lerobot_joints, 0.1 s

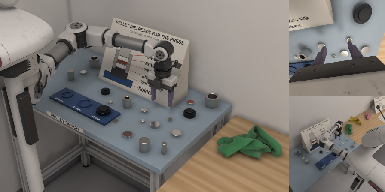R joints -21 97 91 98 83 88 99, 701 -245 75, 0 1 -100, 7 -100 -1, 67. Torso joints 631. Base. Camera -449 -1058 992, 66 52 -54, 62 -79 0
{"j1.pos": -21.1, "j2.pos": 97.5, "j3.pos": 91.1, "j4.pos": 98.4, "j5.pos": 83.0, "j6.pos": 88.3, "j7.pos": 98.7, "grip.pos": 60, "t1.pos": 630.9, "forward.pos": 0.0, "left.pos": 0.0, "turn_left.pos": 0.0}

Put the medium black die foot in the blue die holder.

{"j1.pos": -12.7, "j2.pos": 97.0, "j3.pos": 92.1, "j4.pos": 86.1, "j5.pos": 83.6, "j6.pos": 88.5, "j7.pos": 101.5, "grip.pos": 60, "t1.pos": 630.9, "forward.pos": 0.0, "left.pos": 0.0, "turn_left.pos": 0.0}
